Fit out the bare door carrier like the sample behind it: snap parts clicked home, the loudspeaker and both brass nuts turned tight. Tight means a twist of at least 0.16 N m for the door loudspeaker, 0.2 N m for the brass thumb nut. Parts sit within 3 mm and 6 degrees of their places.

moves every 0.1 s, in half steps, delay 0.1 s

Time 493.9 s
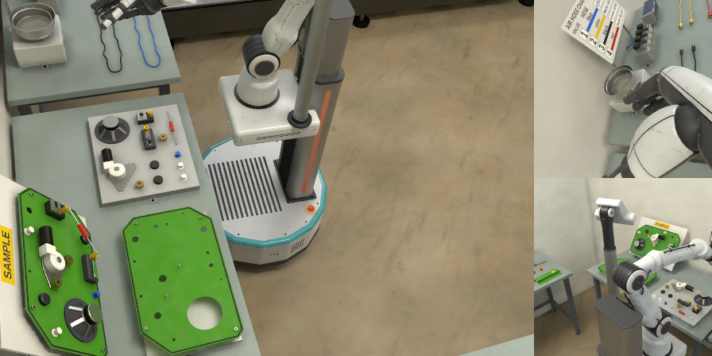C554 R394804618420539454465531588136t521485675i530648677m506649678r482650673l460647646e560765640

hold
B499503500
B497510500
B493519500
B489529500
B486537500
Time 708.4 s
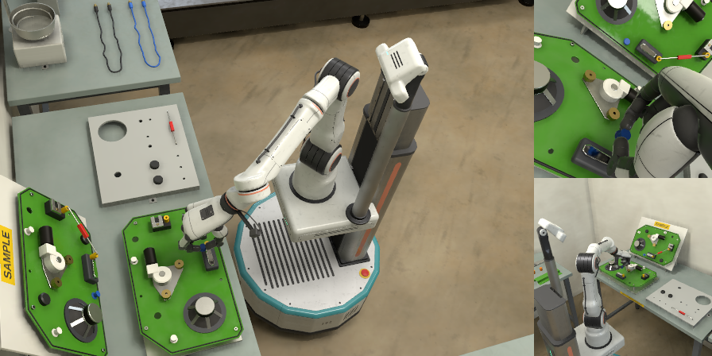C554 R490877452498600501404498473003t525548654i526581656m509564589r486561580l468560572e575789550

R563538442498494498500
R550556458
R528558480496498497500
R511548498
R499526504498498498500
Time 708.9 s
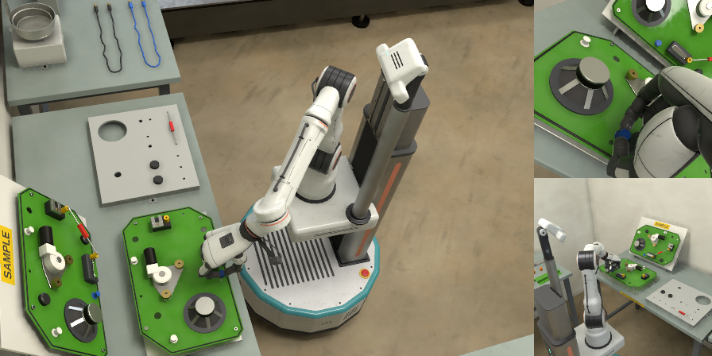C554 R501890442499600501405499470003t525548654i526581656m509564589r486561580l468560572e573790544

Rt500505498i500495498r499500499
Rt501506498i501495498
Rt500504499i500496499
Rt500503499i500497499m500499502r500499502l501499502
Rm500499503r500499503l502498503
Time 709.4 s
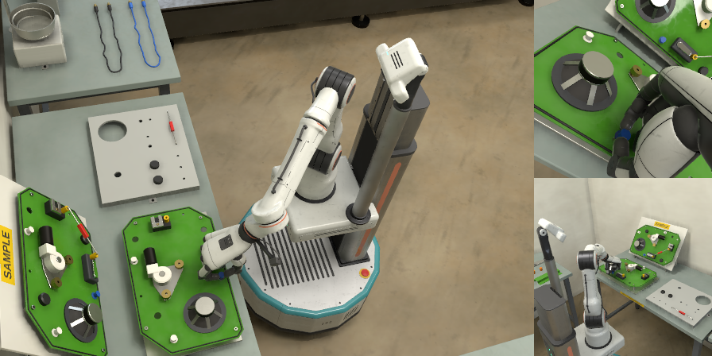C554 R501891442499600500405500469003t524548654i526582657m509564589r485561579l468560572e573790544

Rm500499504r500499503
Rr500499502l501499502
hold
hold
Rt501504498i501495498
R500502502t501505498m500500498r500501498l500501499
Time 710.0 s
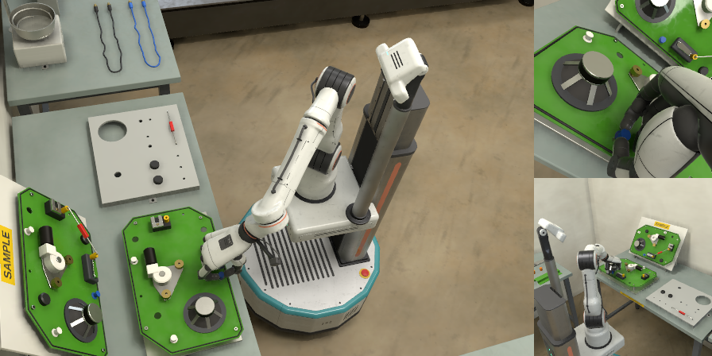C554 R501891442500600500405500469003t524548654i526582657m509563593r486559583l469557576e573790544

R500504500m500501497r500501497l500501498
R500508500m500501497r500501497l500501498
R500508502m500501498r500501498l501501498
R501510504
R502508502
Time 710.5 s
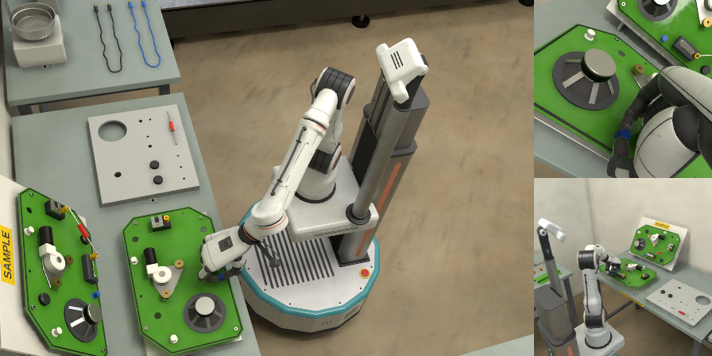C554 R500893442499600500405500469003t525548654i526582657m509564590r486561580l469559573e572790543

R502510502
R502510502t501506498i501494497
R500510502t501507498i501493497
R500508502t501508497i502492496
R502510502t501507498i501493497m500500499r500501499
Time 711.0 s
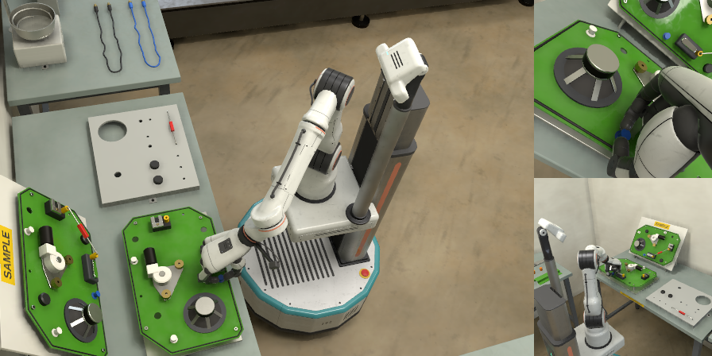C554 R500895442499600500405499469003t525548654i526581656m509564590r486561580l469559573e572790542

R502510502t501508497i501492497
R502510502t501509497i501491497
Rt502510496i502491496
R500498502500500500500i502490496
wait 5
Rt501508497i501493497
R502498502t500503499i500497499
Rt500499500i500501500
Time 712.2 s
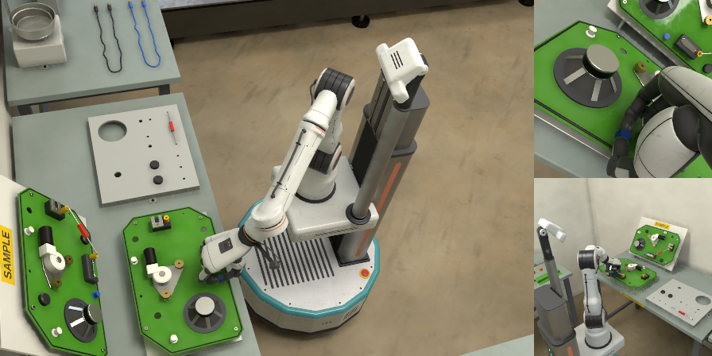C554 R500895442499600500405499469003t525548654i526581656m509564589r486562580l469559572e572790542

Rt500499500i500501500
Rt500498500i500502500
R500492502t500498500i500502500
R500468502t500494500i499507499m500499503r500499502l500499502
R497442506500502500500t500498500i499504500m500498507r500500504
R485426528500504500500t500494500i499507500m500499508r500497508l501497507
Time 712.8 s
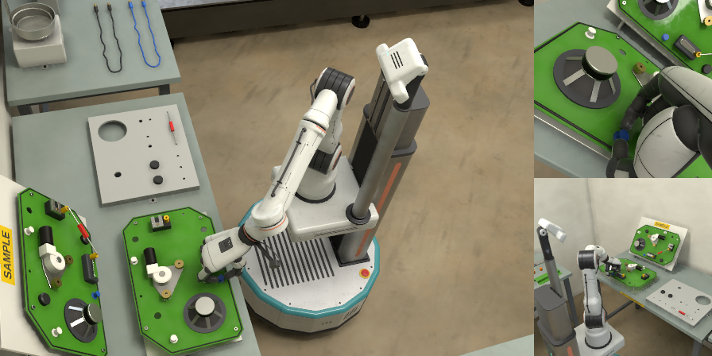C554 R500893442499600500405499469009t525544654i526586657m509564589r486561580l469559573e572790543

R469426552500504500500t499490501i499510500m500500509r500499506l501499505
R455448572500506498500t499492500m500500508r500497508l500499503
R447470584500506498500m499499507l500500502
R444488590502506500500r500498504l500500502
R444494590502508502500m500500502r500500502l501500502
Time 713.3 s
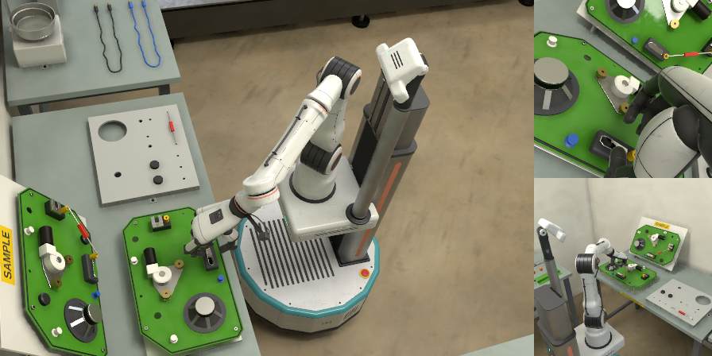C554 R490877459500600499403500474024t524534654i524598656m509562604r486557592l469556580e579789556

R442500592502508500500l501500502
R442500594502508500500t500501500l500500502
R444500592502508502500l500500502
R442498594502508502500l500500502
R442498594502508502500
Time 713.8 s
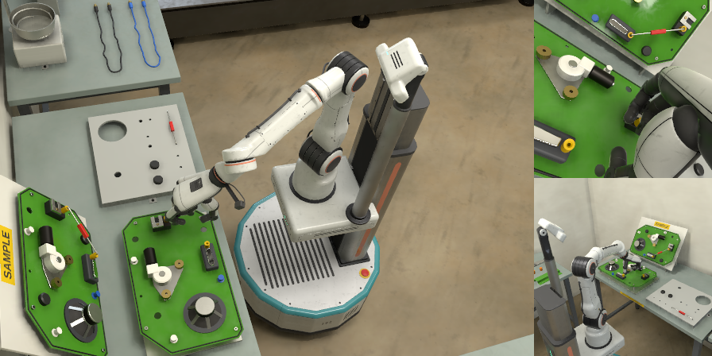C554 R476877481500600499402500480024t524535654i524598656m509562605r486557593l469556583e583789559

R444498592502508502500l501499501
R444498592502510502500
R444500592502510502500
R444502592502508502500
R444502592502508502500
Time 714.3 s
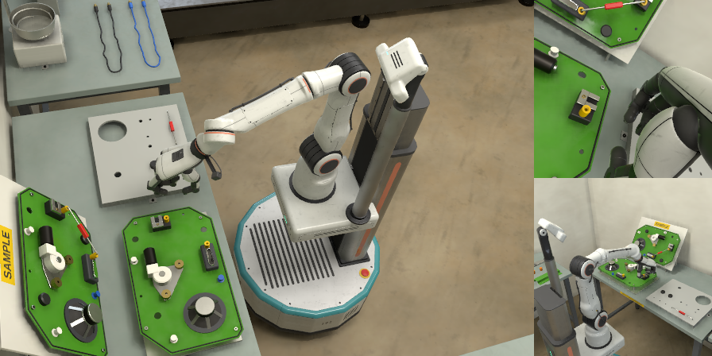C554 R460877506500600499401500488024t524535654i524598656m509562605r486557593l470555584e583789557

R444510590502508500500
R447524584502506500500
R456548568502506502500
R467562549502506502500
R483560528
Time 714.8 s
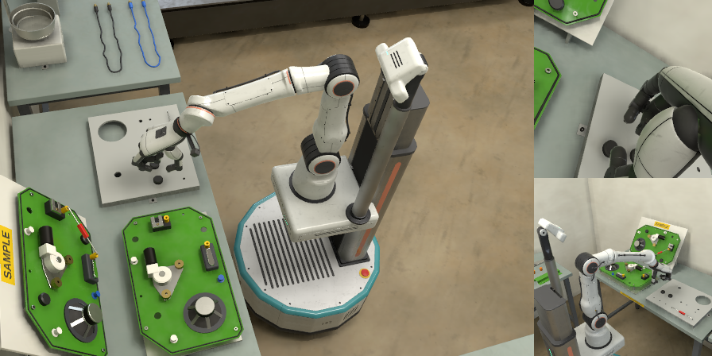C554 R445882529500600499400500494024t524535654i524598656m509562605r486557593l470555584e575789554

R496546512
R502528502
hold
R502500498502502502500
hold
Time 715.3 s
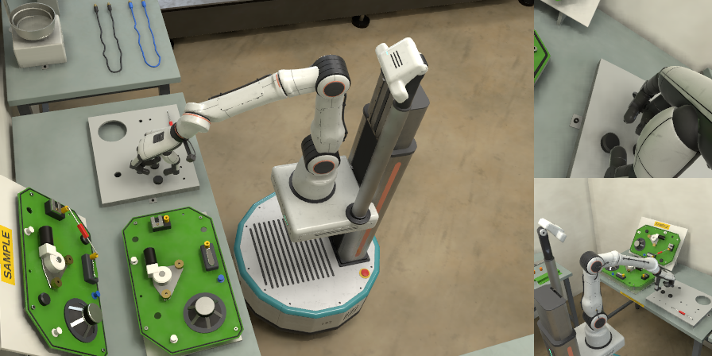C554 R443893533500600500400500495024t524535654i524598656m509562605r486557593l470555584e570789554

hold
R500512502
R502524502
R502530500
R500526500
